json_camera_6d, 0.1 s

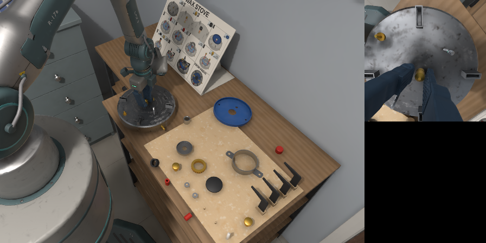R -138 -88 1129, 1 62 79, 46 -70 55, 21. Camera 893, -1 -62 -78
{"arm": {"position": [-0.138, -0.088, 1.129], "rotation": [-0.888, -0.358, 0.288, 0.459, -0.700, 0.547], "gripper": 0.021}}

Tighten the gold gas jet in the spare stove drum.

{"arm": {"position": [-0.140, -0.089, 1.129], "rotation": [-0.949, -0.244, 0.198, 0.314, -0.746, 0.588], "gripper": 0.021}}
